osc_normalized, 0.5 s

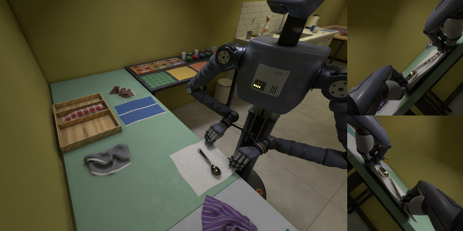R 257 -136 25, 64 -18 -75, 77 10 63, 0, tips 16 42 125, 22 53 126, 3 49 125, -12 47 122, -28 49 109. L 300 24 26, 65 -17 -74, -65 39 -65, 0, tips 16 -46 124, 21 -57 126, 4 -53 125, -12 -49 122, -27 -51 109. Base. Camera 890 148 732, -59 -53 -61, -68 74 2

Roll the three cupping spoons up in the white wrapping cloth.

[0.089, -0.029, 0.093, 0.085, 0.334, -0.002, 1.00, 0.000, 0.000, 0.000, 0.000, 0.000, 0.000, 0.000, 0.000, 0.000, 0.000, 0.000, 0.000, 0.000, 0.000, 0.000, 0.084, -0.023, 0.119, 0.086, 0.329, 0.001, 1.00, 0.000, 0.000, 0.000, 0.000, 0.000, 0.000, 0.000, 0.000, 0.000, 0.000, 0.000, 0.000, 0.000, 0.000, 0.000, 0.000, 0.000, 0.000]
